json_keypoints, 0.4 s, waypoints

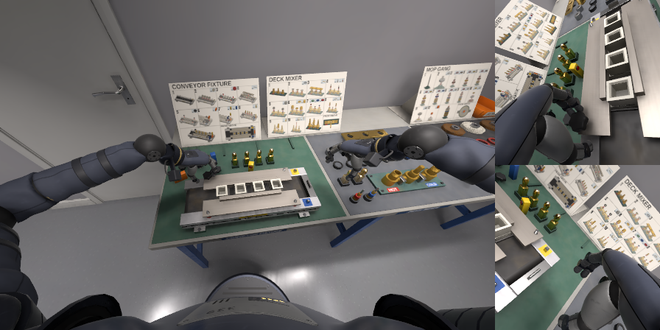R 477 -309 171, 0 0 -100, 91 42 0, 68, tips 15 5 124, 23 89 125, 7 88 126, -10 40 66, -21 39 60. L 488 159 106, 1 0 -100, -59 81 -1, 46, tips 15 -18 124, 24 -78 126, 6 -79 126, -10 -41 64, -22 -40 57. Base. Head 0 50. Camera 128 0 602, 64 0 -77, 0 -100 0
{"right": {"points": [476.1, -309.2, 290.7, 436.4, -327.5, 170.5, 516.6, -290.3, 170.9], "thumb": [15.3, 5.1, 124.3], "index": [23.3, 88.6, 125.4], "middle": [6.5, 88.4, 125.5], "ring": [-9.7, 40.3, 65.8], "little": [-21.4, 38.8, 59.6]}, "left": {"points": [487.1, 159.2, 226.2, 468.4, 185.4, 106.0, 507.2, 132.0, 106.5], "thumb": [15.1, -17.7, 124.2], "index": [24.0, -78.3, 125.8], "middle": [5.9, -79.0, 126.1], "ring": [-10.3, -41.0, 63.7], "little": [-22.0, -39.7, 56.8]}, "base": [0.0, 0.0, 0.000], "head": [0.000, 0.874]}

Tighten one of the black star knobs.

{"right": {"points": [475.7, -309.1, 290.9, 436.2, -327.3, 170.7, 516.1, -290.2, 171.1], "thumb": [15.4, 5.3, 124.3], "index": [23.3, 88.6, 125.5], "middle": [6.5, 89.0, 125.5], "ring": [-9.8, 40.3, 65.6], "little": [-21.2, 38.8, 59.7]}, "left": {"points": [456.1, 161.3, 225.5, 440.5, 182.5, 105.5, 471.6, 139.9, 105.5], "thumb": [15.2, -17.6, 124.2], "index": [23.8, -75.2, 125.6], "middle": [6.7, -73.8, 124.7], "ring": [-10.3, -40.0, 65.8], "little": [-21.0, -39.7, 58.8]}}
